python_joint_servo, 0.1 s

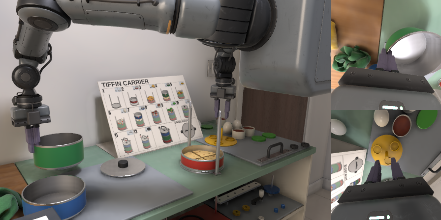R joints 93 43 -104 114 -78 -3 40, 426 -204 122, 0 0 -100, -87 -50 0, 30. L joints 102 57 -124 73 -71 13 -74, 505 510 107, -5 1 -100, -1 -100 -1, 4. Torso joints 480. Base. Camera -370 693 414, 78 -59 -23, -60 -80 1
right.servo_j([1.623, 0.755, -1.818, 1.985, -1.359, -0.050, 0.697])
right.gripper.move(0.030)
left.servo_j([1.776, 0.990, -2.171, 1.277, -1.239, 0.235, -1.297])
left.gripper.move(0.004)
torso.move(0.480)
base.move(0.000, 0.000, 0.000)

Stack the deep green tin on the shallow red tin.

right.servo_j([1.623, 0.754, -1.818, 1.986, -1.359, -0.051, 0.698])
left.servo_j([1.803, 1.056, -2.136, 1.458, -1.258, 0.171, -1.204])
left.gripper.move(0.000)
